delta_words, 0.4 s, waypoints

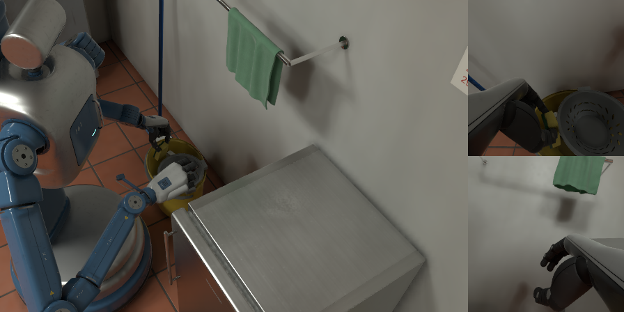R -125 1481 1213, 32 67 67, 72 -63 28, 52, tips 21 30 177, 34 103 178, 9 103 178, -14 57 94, -30 55 84. L -260 1787 1631, 14 98 -14, -59 -3 -81, 21, tips 22 -36 176, 22 -92 178, 9 -64 89, -15 -61 79, -31 -60 72. Camera 2176, 3 75 66, 100 -4 0

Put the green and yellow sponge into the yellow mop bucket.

R right 0 open 1t500500500i500500501m500501500r500500499l501500499 L left 9 down 5 away 6 tipaway 3 cw 1 tipleft 1 close 15t501494499i501507498m500500500r500499500l501500500
